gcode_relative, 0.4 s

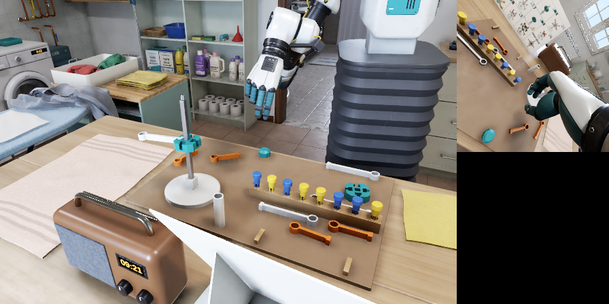R 408 -353 207, -7 -18 -98, 99 -9 -6, 21, tips 15 29 124, 24 64 125, 6 65 125, -10 40 66, -21 39 59. Base. Camera 1229 -232 553, -84 -23 -49, -24 97 -4

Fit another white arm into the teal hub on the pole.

G91 G1 X-2.4 Y-4.2 Z-0.5 A0.2 B-0.1 C0.0 S21.4
M100 (base) 4.7 21.1 0.0
